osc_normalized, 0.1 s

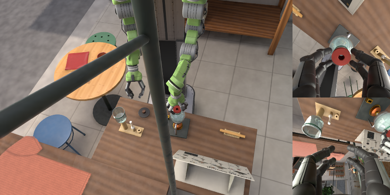R 500 -100 1101, 59 9 -80, -17 99 -1, 30, tips 19 -23 147, 18 23 147, -18 22 146, -18 -23 146. L 501 139 982, 2 2 -100, 50 -86 -1, 47, tips 19 31 146, 18 -32 146, -18 -32 146, -18 31 146. Base. Camera 1244 255 2273, -52 -21 -83, -18 98 -13

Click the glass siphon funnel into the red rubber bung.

[0.010, -0.038, -0.024, -0.007, 0.001, 0.007, 0.48, 0.000, -0.019, 0.000, 0.000, 0.019, 0.000, 0.000, 0.018, 0.000, 0.000, -0.018, 0.000, -0.003, 0.000, 0.026, 0.000, 0.000, 0.000, 0.26, 0.000, 0.000, 0.000, 0.000, 0.000, 0.000, 0.000, 0.000, 0.000, 0.000, 0.000, 0.000, 0.000, 0.000, 0.000]
